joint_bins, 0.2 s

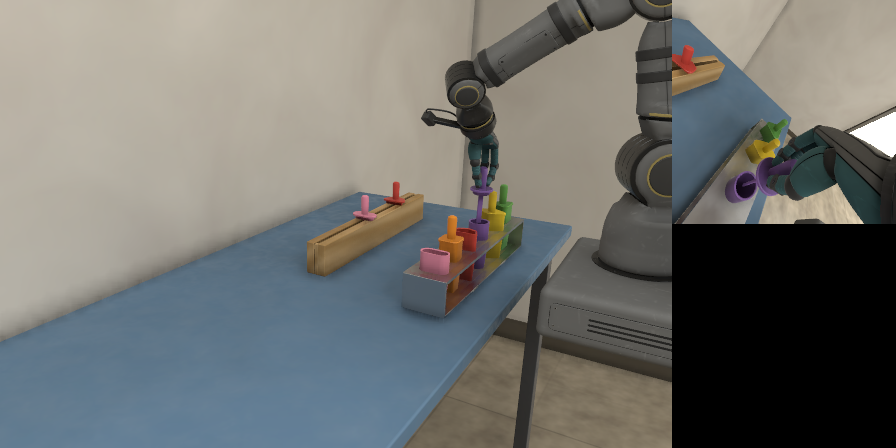R joints -23 0 -17 124 -37 73 123, 359 -71 185, -1 0 -100, -17 -98 0, 10, tips 13 28 105, 20 51 105, 6 52 105. Torso joints 587. Base. Camera 7 1024 452, 50 -81 -30, -85 -53 1

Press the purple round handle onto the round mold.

129 138 128 134 127 114 136 0 128 129 127 128 128 128 128 128 128 128 128 128 128
